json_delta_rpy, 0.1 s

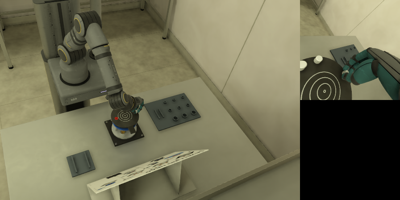R 392 189 125, -3 9 -100, -33 94 10, 4, tips 13 31 104, 20 47 105, 5 47 105. Base. Camera 1064 -196 1085, -55 37 -75, 44 89 12

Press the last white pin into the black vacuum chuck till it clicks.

{"arm": {"grip": 0.00, "thumb": {"thumb_x": -0.5, "thumb_y": -2.5, "thumb_z": 0.5}, "index": {"index_x": 0.3, "index_y": 1.5, "index_z": 0.7}, "middle": {"middle_x": 0.2, "middle_y": 0.9, "middle_z": 0.4}}}
